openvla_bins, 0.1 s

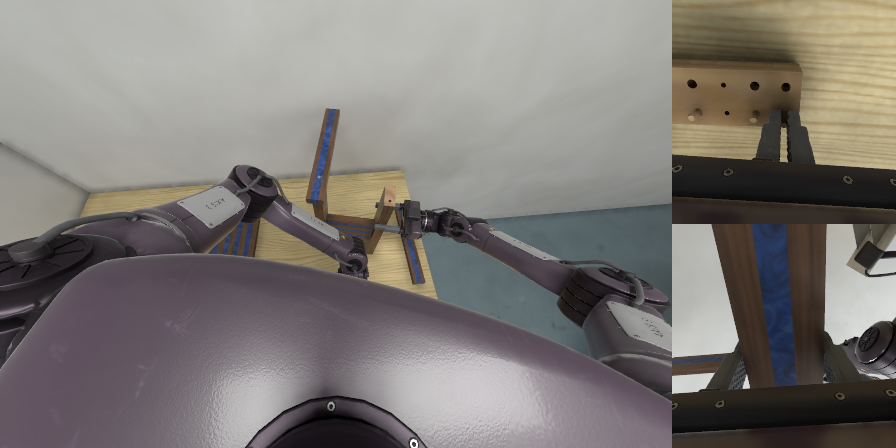R 131 -25 688, -99 -12 5, -13 90 -43, 64. L 43 229 802, 0 43 90, 100 -6 3, 6. Base. Camera 891, 0 -43 -90

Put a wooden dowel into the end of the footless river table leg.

128 128 128 128 128 128 125 128 127 125 128 128 128 0 128 128 128
